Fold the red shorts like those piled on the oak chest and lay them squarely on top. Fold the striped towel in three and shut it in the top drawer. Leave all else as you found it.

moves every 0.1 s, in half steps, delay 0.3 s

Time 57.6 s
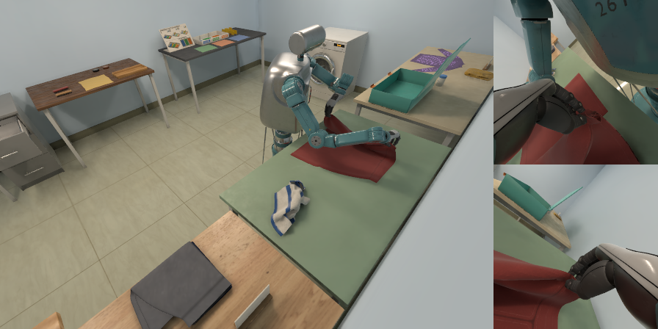C542 R682708509538591517584459536001t518541623i524557625m505557625e584697517 L614699580500600500571500571000t519460623i525446625m505450624e645685655

R526500525 B492485500
R524498525 B492485500
R524500523 B491486500
R526500523 B491486500
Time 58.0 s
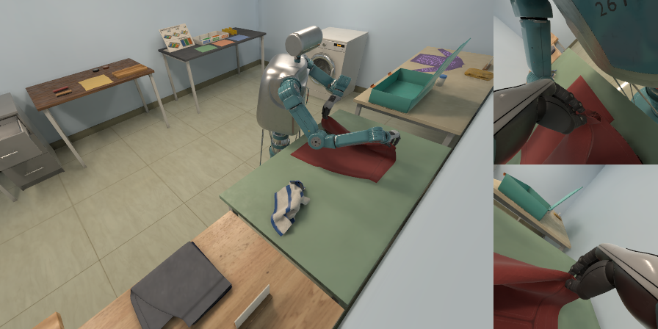C542 R682708509538591517584459536001t518541623i524557625m505557625e583697514 L609699574500600500571500571000t519460623i525446625m505450624e639685649

R524498525 B492486500
R524500523 B493486500
R523500521 B493486500
R523500521 B492487500
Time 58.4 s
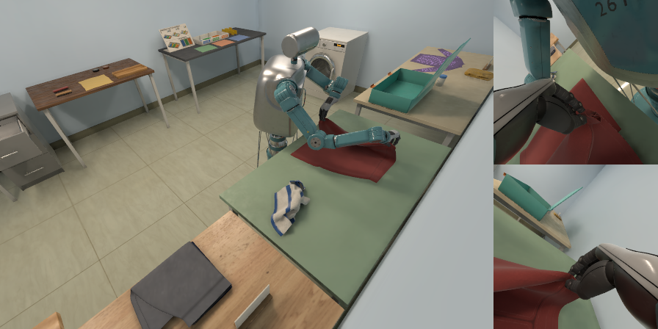C542 R682708509538591517584459536001t518541623i524557625m505557625e581695512 L603699569500600500571500571000t519460623i525446625m505450624e634685644

R521498522 B492487500
R521498522 B493487500
R521500520 B493488500
R520500518 B493489500
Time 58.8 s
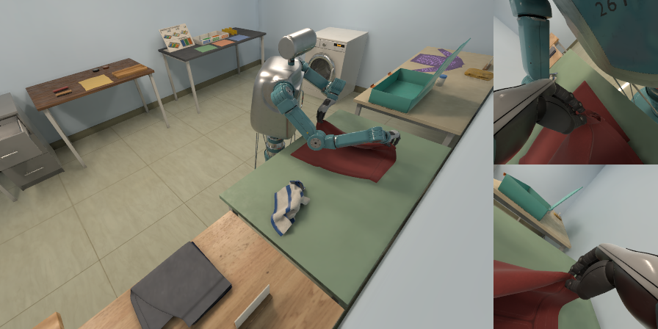C542 R682708509538591517584459536001t518541623i524557625m505557625e580694510 L598699564500600500571500571000t519460623i525446625m505450624e629685640

R518498518 B494489500
R518500518 B494489500
R518502516 B494489500
R516498517 B494490500
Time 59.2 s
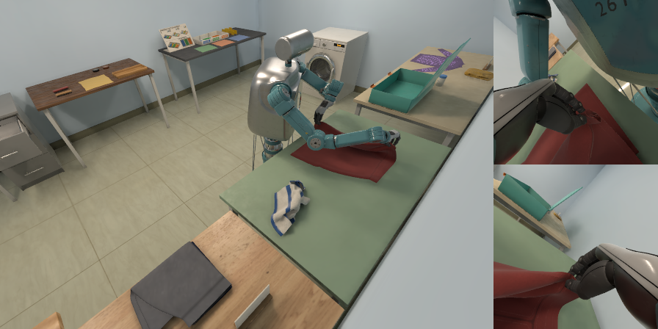C542 R682707509538591517584459536001t518541623i524557625m505557625e579692508 L594699560500600500571500571000t519460623i525446625m505450624e624685635

R516498517 B495491500
R516500515 B495491500
R515500513 B495492500
R513500511 B496493500
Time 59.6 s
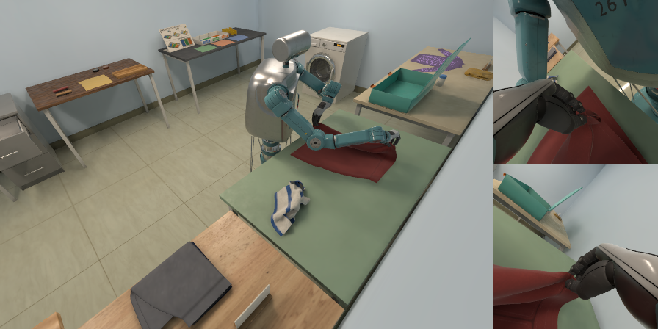C542 R682708509538591517584459536001t518541623i524557625m505557625e578691507 L590699557500600500571500571000t519460623i525446625m505450624e621685632

R511500512 B496493500
R511500512 B496493500
R510498508 B497494500
R508500506 B497495500
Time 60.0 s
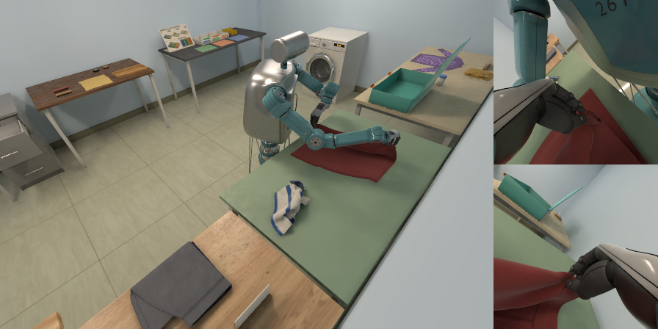C542 R682708509538591517584459536001t518541623i524557625m505557625e577689506 L587699554500600500571500571000t519460623i525446625m505450624e618685629

R508502506 B498496500
R508500506 B498497500
R507498505 B498497500
R503500505
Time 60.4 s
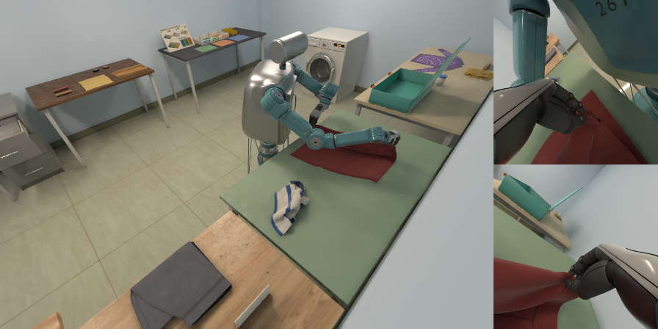C542 R682708509538591517584459536001t518541623i524557625m505557625e577688505 L585699552500600500571500571000t519460623i525446625m505450624e616685627

B499498500
R502500502
hold
hold
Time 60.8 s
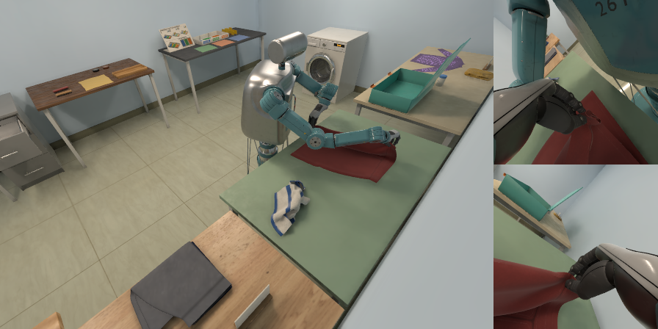C542 R682708509538591517584459536001t518541623i524557625m505557625e577687505 L584699551500600500571500571000t519460623i525446625m505450624e615685627

hold
L500500500
hold
R500500500
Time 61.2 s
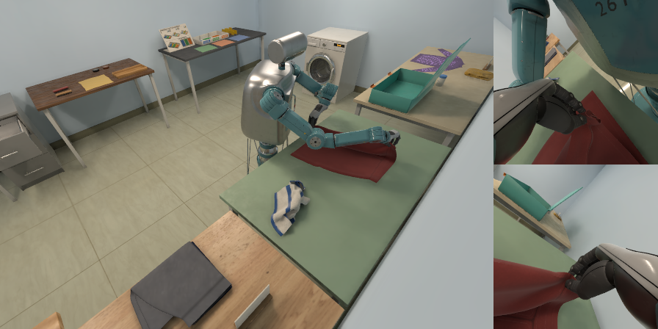C542 R682708509538591517584459536001t518541623i524557625m505557625e577687505 L584699551500600500571500571000t519460623i525446625m505450624e615685626

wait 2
R490506490498500502500e493502485 L493510495
R479512478497498505500e483504471 L485522489500502500500
R473514473497498505500e480504466 L480526486
R476514475499498504500e481504471 L481526488
R476514477499498504500t500523489 L483524487500502500500
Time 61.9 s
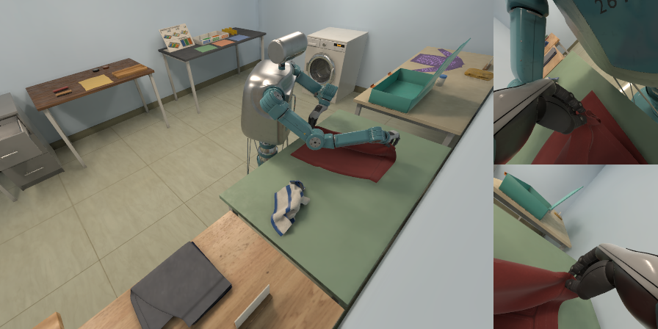C542 R680709507536592516584461537001t518541623i524557625m505557625e575688502 L583701550500600500571500570000t519460623i525446625m505450624e614687626

R476512477497498505500 L482526486
R476512475497498505500 L482524486
R476514475497498507500 L481524488498502500500
R476512475497498507500 L483524487
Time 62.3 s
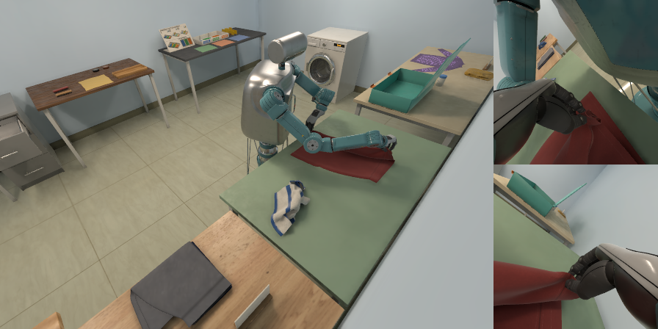C542 R674712501533593515585464538001t518541623i524557625m505557625e571689497 L579707547500600500572500569000t519460623i525446625m505450624e612689624

R476512475497498507500 L483526489500502500500
R478518476495498507500 L486530491500502500500
R479524478494496512500 L486532491500502500500
R479528480493496514500 L486534491
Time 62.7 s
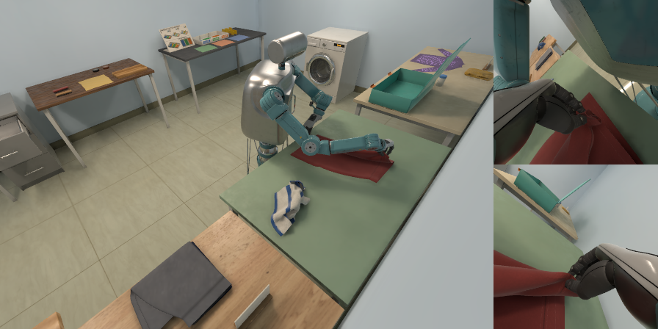C542 R669715496528595513586469540001t518541623i524557625m505557625e568690493 L575712545500600500573500568000t519460623i525446625m505450624e609692623

R479526478493496514500 L488532490500502500500
R479526478493498514500 L486532491500504500500
R481524480493498514500 L488532490
R481526480493496514500 L488534492
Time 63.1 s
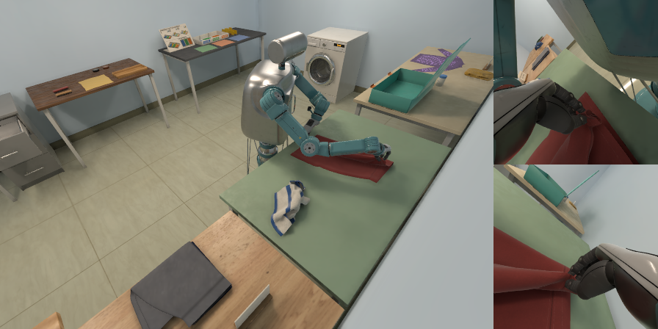C542 R664720491519598509587479544001t518541623i524557625m505557625e567689491 L572719543499600500574500567000t519460623i525446625m505450624e606694622

R481524480493496514500 L488530492498502500500
R487514487 L493518495
R495504495
hold
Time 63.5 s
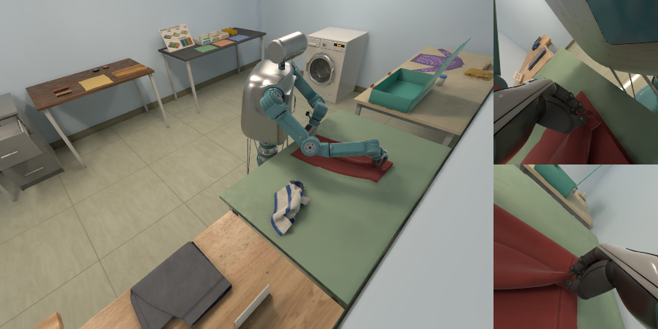C542 R659726486509599505588490547001t518541623i524556625m505557625e567687489 L570726541500600500575500566000t519460623i525446625m505450624e603697621

L500500500
Rt500523490i496483493 Lt500476489m499506497
Rt498508497i497496498m499503500 Lt498490496i496506497m499493501
Rt497478504i499522503m499523503 Lt497521503i498480503m499473504
Rt498457502i500534502m499535502 Lt497542502i498459501m500454503
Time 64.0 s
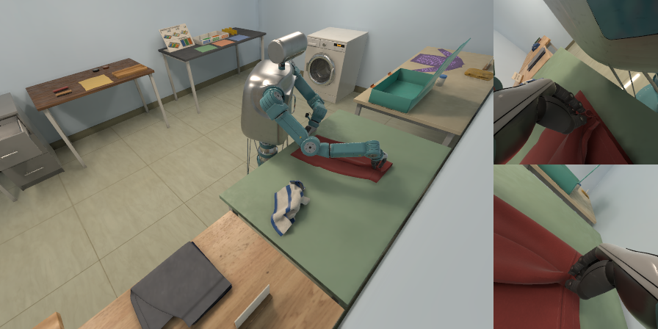C542 R659726486508600504588491547001t518541623i523557625m505557625e567687489 L570727540500600500575501566000t519460623i525446625m505450623e603697622

Rt499455501i500540499m500536499 Lt499545501i499462501m500462501
Rt500471498i500524497 Lt499530498i498474497
Rt500489498m500510498 Lt500512498i498489498m500491498
hold
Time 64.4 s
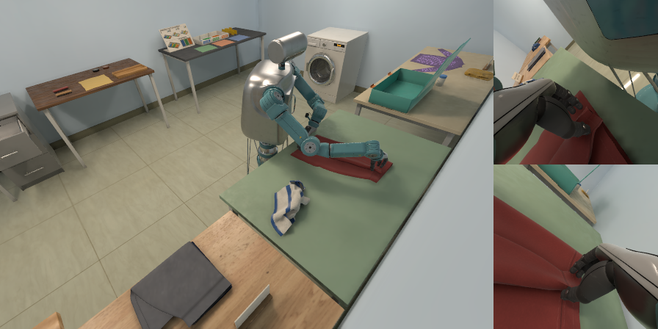C542 R659726486508600504588491547068t515506626i521588628m504589627e567687489 L569727540500600500575501566067t515493627i523412628m504410627e603697622

hold
hold
hold
hold
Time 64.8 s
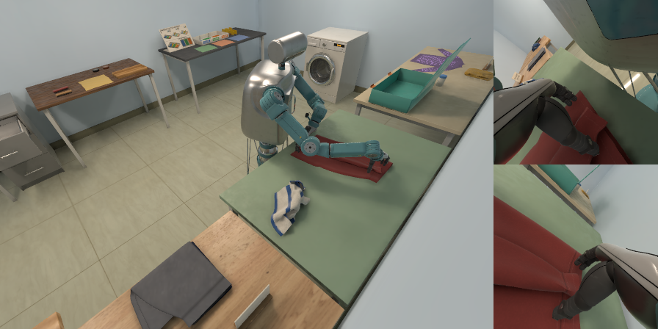C542 R659726486508600504588491547089t515495624i521599625m504599625e567687489 L569727540500600500575501566089t515505625i521401626m504402625e603697622

R494496512494494512500 L515494503495500507500
R487490523486490522500 L530488506489498513500
R484484530483488524500 L537488508483496516500
R482486531483488524500 L535488509484498518500
R484486528485490524500 L534486507486498518500
R484488528485490526500 L536488506486498518500
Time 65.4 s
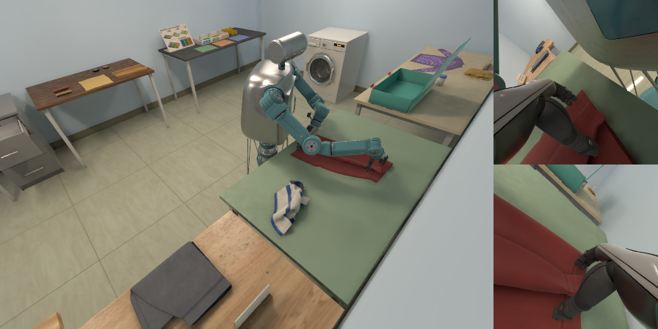C542 R656725489498600498586503551089t515495624i521599625m504599625e570684490 L573725541493600494574509566089t515505625i521401626m504401625e604698627

R482486529485488526500 L537488508485498516500
R484488528485490524500 L532490507485498516500
R486502520491494514500 L522504499
R488518511 L511518493
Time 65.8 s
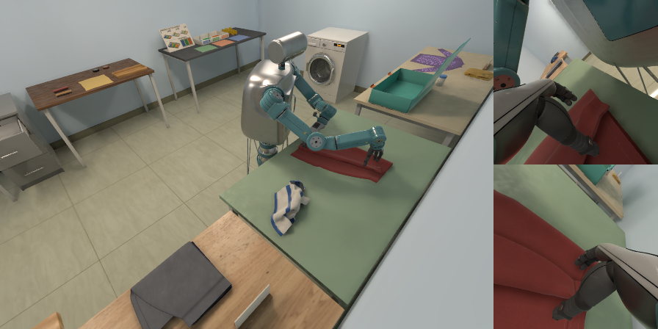C542 R652722495480597485579524557089t515495624i521599625m504599625e575680493 L580722542480596482571526565089t515505625i521401626m504401625e604700633

R489524505 L506522488500500500500
R491522504500500500500 L504522491
R495514503 L503514495
hold
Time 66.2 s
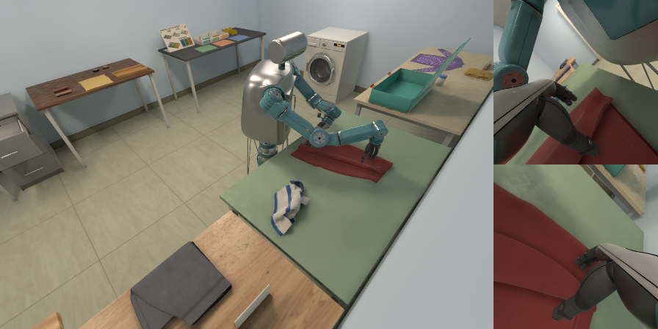C542 R649723498473594479574534558089t515495624i521599625m504599625e576681494 L584724541475594477569534564089t515505625i521401626m504401625e603701634

hold
hold
R490500492 L490498490
R480500484 L479498480
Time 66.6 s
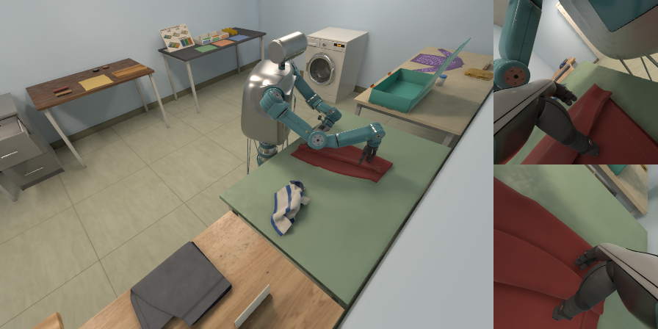C542 R648726499473594479574534558089t515495624i521599625m504599625e575682494 L585726540475594477569534564089t515505625i521401626m504401625e603701633

R477500479 L474500477
R477500481 L474498477
R477500481 L477498479498498500500
R479500480 L479498478
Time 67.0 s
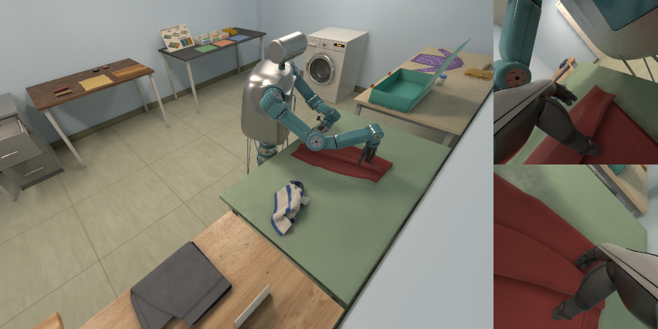C542 R645726496473594479574534558089t515495624i521599625m504599625e572684492 L581726537475594477569534564089t515505625i521401626m504401625e602701630

R485500487 L485500487
hold
R500500500
hold
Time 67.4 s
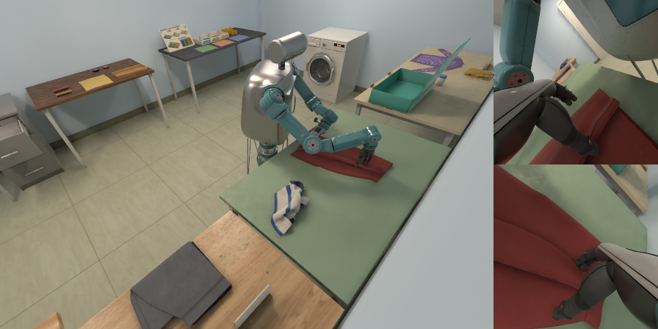C542 R640726492473594479574534558089t515495624i521599625m504599625e568685488 L577726533475594477568534564089t515505625i521401626m504401625e600702627

R500500498 L500500498
R492498494 L492498492
R485496487498500500500 L484498483
R480496482 L479496480
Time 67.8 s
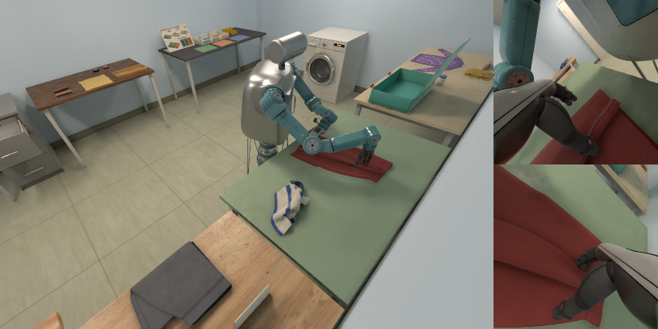C542 R640726492473594479574534558089t515495624i521599625m504599625e568685488 L577726533475594476568534564089t515505625i521401626m504401625e600702627

R480498482 L477496479500502502500
R482498482 L477496479e502490481
R482496482500498500500 L479496480e513484485
R479498480 L479496480e517482486
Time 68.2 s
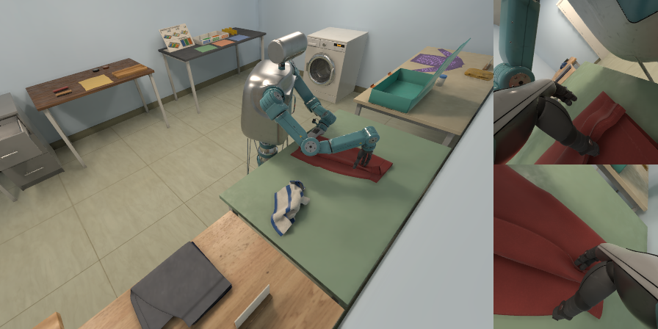C542 R636725489473594478574535558089t515495624i521599625m504599625e565686486 L573725529475594477569535564089t515505625i521401626m504401625e598701623

R477498481 L477496479e515480484
R477498479 L477496479e514478482
R479498478 L477496481e512478481
R479498478 L479498480e512478481
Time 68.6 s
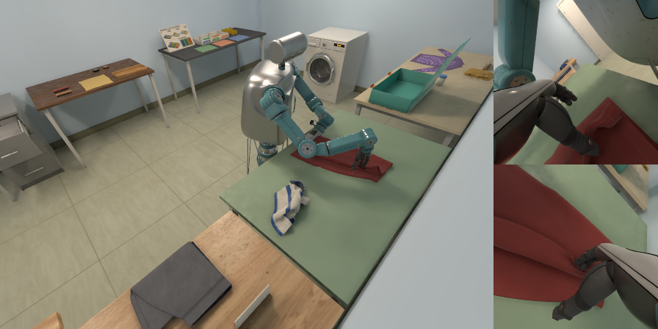C542 R632724485473594478573535558089t515495624i521599625m504599625e561687483 L568724525474594477569535564089t515505624i521401626m504401625e601698619

R479496480 L481498480e510478479
R487498487 L487500487e505488487
hold
hold
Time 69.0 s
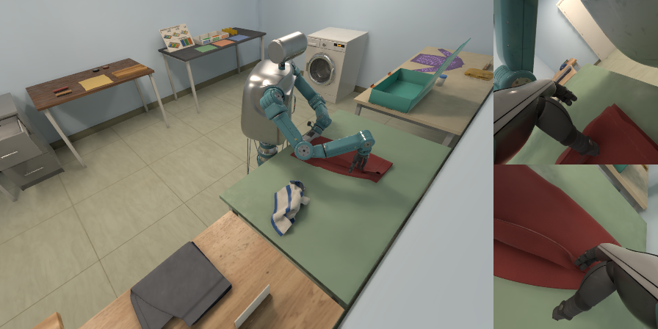C542 R627724480473594478574535558089t515495624i521599625m504599625e556687479 L563724520474594477569535564089t515505625i521401626m504401625e604693615

R500500502
hold
hold
R487500489 L504492501
